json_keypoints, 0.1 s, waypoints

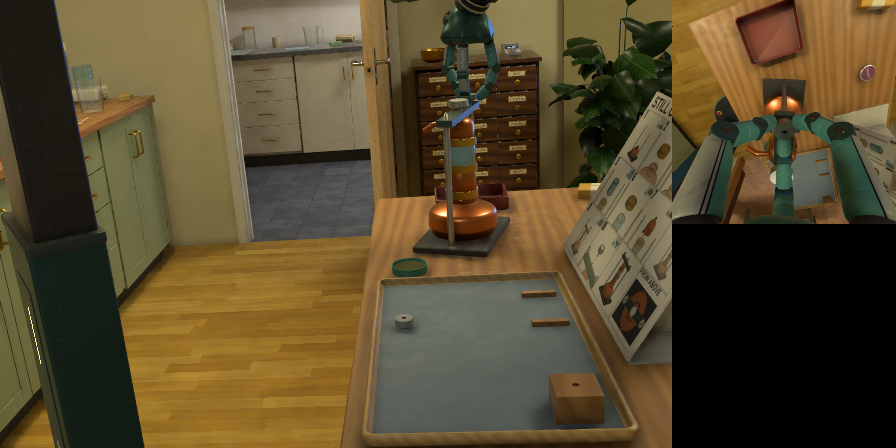R 649 -54 259, 0 0 -100, 14 -99 0, 23, tips 0 -19 152, 17 10 153, -17 10 153. Base. Camera -284 -1184 484, 46 83 -30, 86 -50 -9
{"arm": {"points": [649.3, -53.7, 379.4, 646.3, -32.5, 259.4, 652.4, -74.9, 259.4], "thumb": [0.0, -19.2, 152.4], "index": [17.4, 10.0, 152.9], "middle": [-17.3, 10.0, 153.0]}, "base": [0.0, 0.0, 0.000]}

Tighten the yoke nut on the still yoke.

{"arm": {"points": [650.0, -53.4, 378.6, 648.2, -40.9, 258.6, 651.7, -65.9, 258.6], "thumb": [0.0, -6.0, 145.8], "index": [0.2, 0.2, 142.8], "middle": [0.2, -0.3, 142.8]}, "base": [0.3, 0.0, 0.000]}
